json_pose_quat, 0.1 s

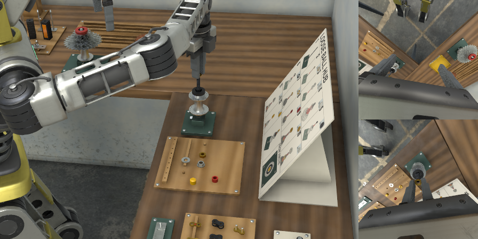R 534 -14 173, 0 0 -100, 82 57 0, 17. L 319 121 324, 0 0 -100, 0 100 0, 110. Base. Camera 1 -1300 1046, 28 75 -60, 93 -36 -3
{"right": {"position": [0.534, -0.014, 0.173], "rotation": [0.001, -0.466, -0.885, -0.001], "gripper": 0.017}, "left": {"position": [0.319, 0.121, 0.324], "rotation": [0.000, 0.000, 1.000, 0.000], "gripper": 0.110}, "base": [0.000, 0.000, 0.000]}

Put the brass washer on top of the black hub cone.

{"right": {"position": [0.534, -0.015, 0.163], "gripper": 0.014}}
